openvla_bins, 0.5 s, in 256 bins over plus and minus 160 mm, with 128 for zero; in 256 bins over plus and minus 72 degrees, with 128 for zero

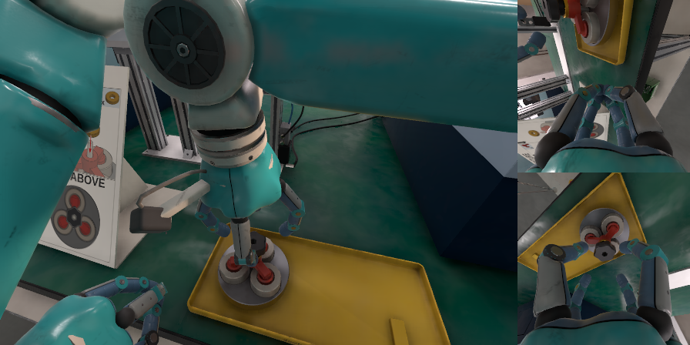R -7 70 281, 12 73 67, 6 -68 73, 62, tips 0 -37 123, 37 0 123, 0 38 123, -38 0 123. L -127 148 268, 20 4 98, 58 80 -15, 0, tips 0 5 122, 5 0 124, 0 -5 124, -4 0 124. Base. Head 12 36. Camera 331, 0 -81 -59

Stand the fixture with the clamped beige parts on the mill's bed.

128 126 126 131 105 101 125 128 128 128 128 128 128 128 128 128 128 128 128 128 128 128 128 128 128 0 128 128 128 128 128 128 128 128 128 128 128 128 128 128 128 128 128
